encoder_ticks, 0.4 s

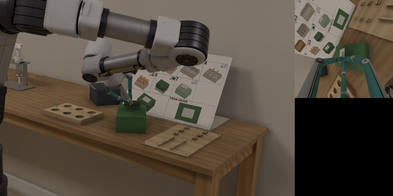R joints 78 62 -117 141 7 -75 -72, 523 -184 111, 71 1 -71, -70 13 -70, 0, tips 0 -6 199, 4 3 199, -5 2 199. Torso joints 371. Base. Camera -794 -969 553, 85 46 -27, 48 -87 5
2933,2752,722,3658,2131,1196,1228,0,0,-6,199,4,3,199,-5,2,199,371,0,0,2048

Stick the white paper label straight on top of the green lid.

2942,2735,724,3648,2186,1182,1211,11,0,7,194,-12,-7,192,13,-8,191,371,0,0,2048
